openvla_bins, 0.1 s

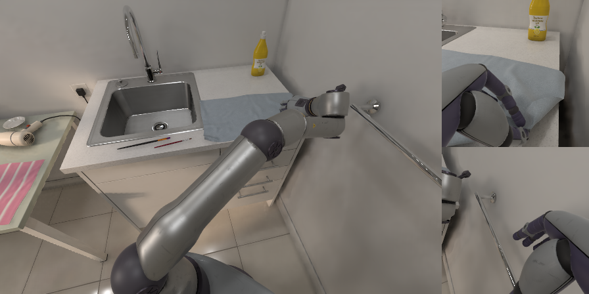R 409 0 289, 0 66 75, 62 -59 52, 106, tips 16 -12 136, 28 115 137, 5 116 138, -18 116 134. L 338 -147 790, 37 25 89, 72 53 -45, 30, tips 15 -35 138, 22 -47 128, 5 -116 138, -18 -116 134. Head 27 49. Camera 1442, 0 -66 -75

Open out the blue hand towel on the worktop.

128 128 128 128 128 128 255 128 128 128 128 128 128 128 128 128 128 128 128 128 128 128 128 128 128 36 128 128 128 128 128 128 128 128 128 128 128 128 128 128
